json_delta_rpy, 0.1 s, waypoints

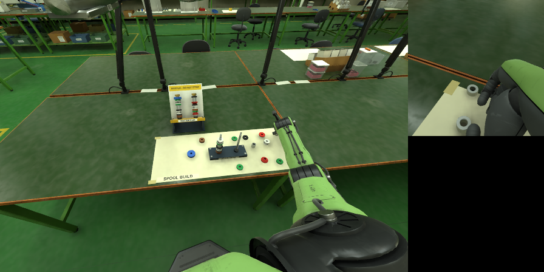R 553 -631 30, 43 -6 -90, -13 -99 0, 17, tips 17 24 107, 17 69 108, 6 43 74, -10 40 66. Base. Head -18 48. Camera 125 -24 663, 64 -21 -74, -31 -95 0

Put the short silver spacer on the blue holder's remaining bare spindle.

{"arm": {"position": {"x": 2.5, "y": 1.5, "z": -9.5}, "rotation": {"roll": -0.1, "pitch": -0.6, "yaw": 1.2}, "thumb": {"thumb_x": 0.3, "thumb_y": 0.0, "thumb_z": -0.6}, "index": {"index_x": 0.2, "index_y": -0.5, "index_z": -0.8}, "middle": {"middle_x": -0.3, "middle_y": 0.0, "middle_z": 0.1}, "ring": {"ring_x": 0.0, "ring_y": 0.2, "ring_z": -0.4}}, "head": {"pan": 0.1, "tilt": -0.1}}
